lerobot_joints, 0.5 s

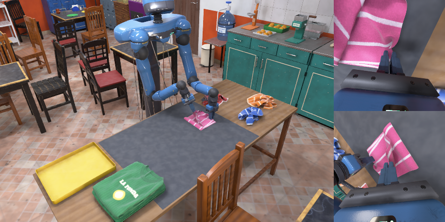R joints -18 6 122 6 -103 -129, 491 -58 902, 37 23 -90, -43 -82 -39, 2. L joints -17 27 79 1 -106 14, 569 65 814, 0 -1 -100, 6 100 -1, 10. Torso joints 630. Base. Camera 1609 -1225 1981, -65 52 -56, 65 76 -3
{"right_j1.pos": -17.8, "right_j2.pos": 5.5, "right_j3.pos": 122.4, "right_j4.pos": 6.4, "right_j5.pos": -102.6, "right_j6.pos": -129.2, "right_grip.pos": 2, "left_j1.pos": -16.8, "left_j2.pos": 26.8, "left_j3.pos": 78.8, "left_j4.pos": 0.6, "left_j5.pos": -105.5, "left_j6.pos": 13.7, "left_grip.pos": 11, "t1.pos": 630.3, "forward.pos": 0.0, "left.pos": 0.0, "turn_left.pos": 0.0}

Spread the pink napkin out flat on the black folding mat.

{"right_j1.pos": -17.7, "right_j2.pos": 5.7, "right_j3.pos": 122.2, "right_j4.pos": 6.4, "right_j5.pos": -102.6, "right_j6.pos": -129.2, "right_grip.pos": 5, "left_j1.pos": -17.5, "left_j2.pos": 26.9, "left_j3.pos": 77.8, "left_j4.pos": 0.5, "left_j5.pos": -104.6, "left_j6.pos": 14.4, "left_grip.pos": 5, "t1.pos": 630.0, "forward.pos": 0.1, "left.pos": -0.1, "turn_left.pos": 0.0}
